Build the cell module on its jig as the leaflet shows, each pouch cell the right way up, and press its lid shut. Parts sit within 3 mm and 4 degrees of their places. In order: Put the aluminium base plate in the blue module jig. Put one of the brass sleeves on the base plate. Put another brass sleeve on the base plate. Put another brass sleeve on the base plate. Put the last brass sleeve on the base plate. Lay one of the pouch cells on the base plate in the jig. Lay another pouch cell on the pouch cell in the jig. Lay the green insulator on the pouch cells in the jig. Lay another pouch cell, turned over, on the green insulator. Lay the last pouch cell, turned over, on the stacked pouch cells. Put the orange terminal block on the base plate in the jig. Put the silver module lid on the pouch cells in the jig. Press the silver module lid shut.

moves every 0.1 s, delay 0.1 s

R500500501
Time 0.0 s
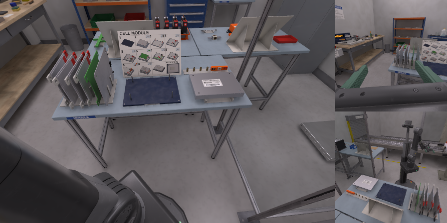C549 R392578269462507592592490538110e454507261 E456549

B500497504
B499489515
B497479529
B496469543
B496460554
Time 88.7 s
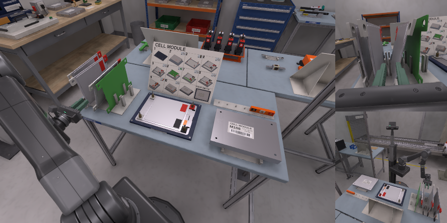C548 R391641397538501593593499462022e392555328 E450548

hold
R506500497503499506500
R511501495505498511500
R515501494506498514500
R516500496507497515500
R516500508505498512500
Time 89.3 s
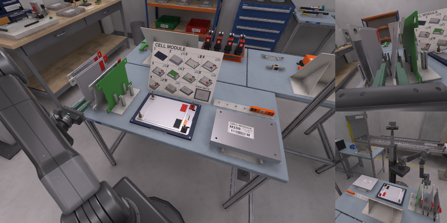C548 R395642396536500593592515465022e394554330 E450548

R516500522503499507500
R515500532501499503500
R515500535
R514499536
R513499534
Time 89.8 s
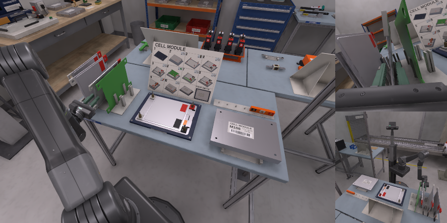C548 R403642408533500594591528468022e404555339 E450548

R510499527
R507499518
R504499508
hold
R500499499
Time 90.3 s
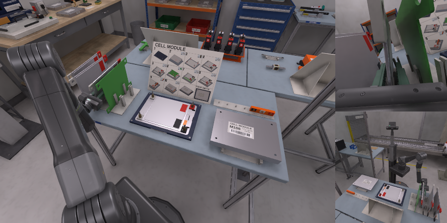C548 R407642421533500594591527468022e411557345 E450548

R500499499500500500478
hold
hold
hold
hold
hold
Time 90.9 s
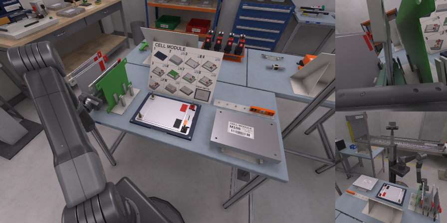C548 R407642421533500594591527468007e411557345 E450548

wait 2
R499493490
R498486482500500500500
R499472475
R502460474500500499500
R505450480494500500500
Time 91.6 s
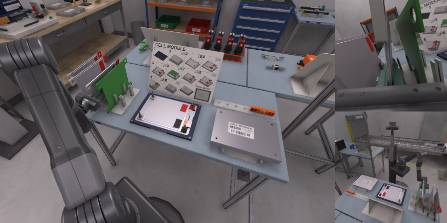C548 R407637415533502594591527468007e411551339 E450548

R508445488488500500500
R510445493485500499500
R510449497483500498500
R507459501481501498500
R504468503481501497500
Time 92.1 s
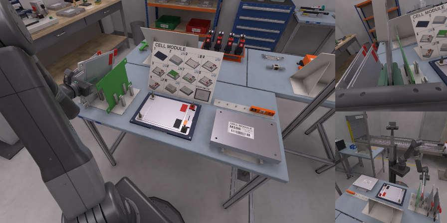C548 R410612409529526592592520465007e427523314 E450548

R497474505484498499500
R497477505487497500500
R499479505488498500500
R499482505487498501500
R499483506487497502500
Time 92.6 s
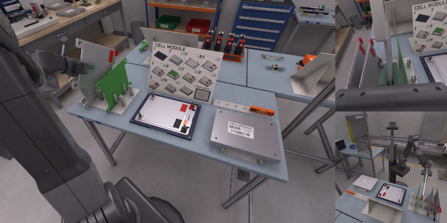C548 R410599412528556578592506462007e432516302 E450548

R500485507486497502500
R500486508485498503500
R500488509483498504500
R501490511481498505500
R501494512479499507500
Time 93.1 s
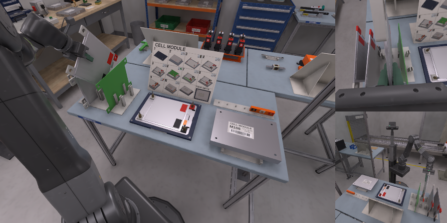C548 R410593417520581556594500466007e432517304 E450548

R501499511479500507500
R502503511480500507500
R502506509480500507500
R503509508481500507500
R503508506486501505500
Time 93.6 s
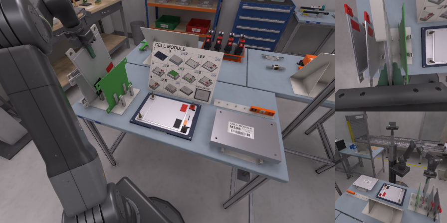C548 R410594422506598517594500467007e429528323 E450548

R503505504491501503500
R502501500495500501500
hold
hold
hold
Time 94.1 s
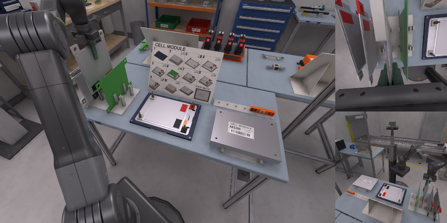C548 R410598425500600499595500467007e429536334 E450548

R500506497501501500500
R500515496502501500500
R500520496
R501522497
R500524498
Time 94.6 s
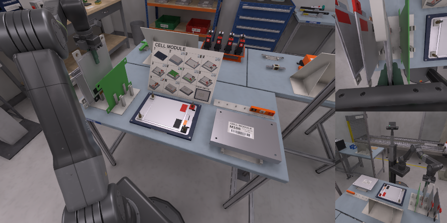C548 R410604424501600502594500466007e429535333 E450548

R500523498
R500522498
R500521498
R500516498
R500511498
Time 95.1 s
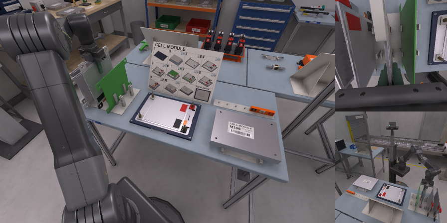C548 R410618424501600501594500466007e428537335 E450548

R500504498
hold
hold
R500500499500500500514
hold
hold
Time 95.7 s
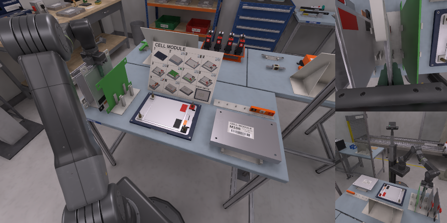C548 R410622424501600501594500466007e428538336 E450548

hold
hold
hold
R500495496502500500500
R498489493506500498500
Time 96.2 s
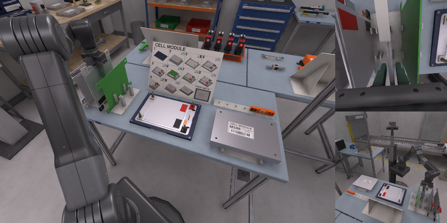C548 R410622424501600501594500466021e428538336 E450548

R496481489511500496500
R495475486515500495500
R494473484518500494500
R493475481520500492500
R493482479522500491500
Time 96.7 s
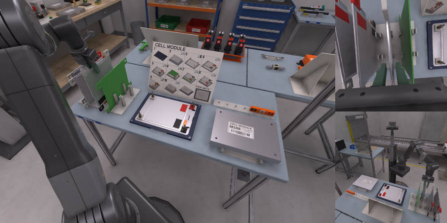C548 R408611418509596526594500466021e428527321 E450548

R493492479523500492500
R494501481522500492500
R495505484520500493500
R497509490518500494500
R500514497516500494500
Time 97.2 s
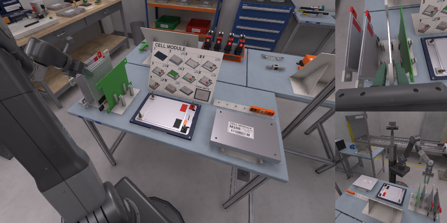C548 R405610409522576561594500466021e429518305 E450548

R502518504515500495500
R503521508515499495500
R504523509514499495500
R504523509514500495500
R504520508513500496500
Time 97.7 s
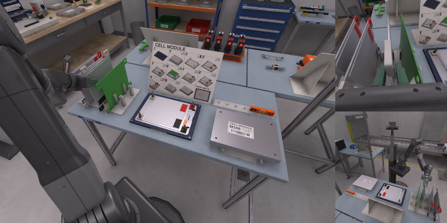C548 R406621412529554579594499466021e425523312 E450548

R502514506510499497500
R502508503506499499479
R501503501503500500500
hold
hold
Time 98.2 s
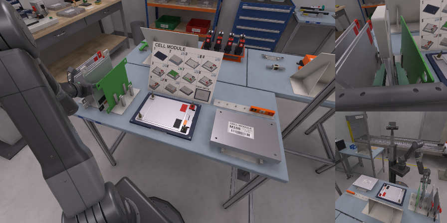C548 R407627414530543585594500467021e422529321 E450548

hold
hold
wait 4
R499487499
R499475499
R500458499
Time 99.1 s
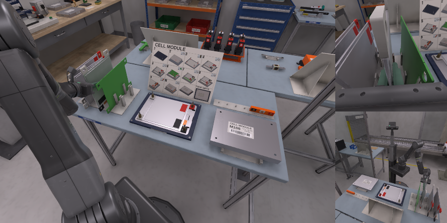C548 R407626414531544585594499466007e422529320 E450548

R500447499
R500438500
R499432500
R499430500503499499500
R501432499
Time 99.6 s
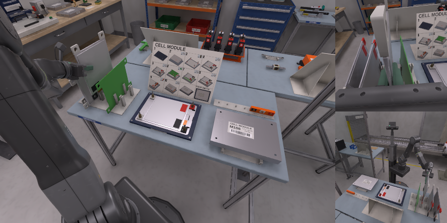C548 R407599414531545584594500466006e429518305 E450548

R505435498502500497500
R510441496500500493500
R523464490497500486500
R535488485495499479500
R541501483493499475500
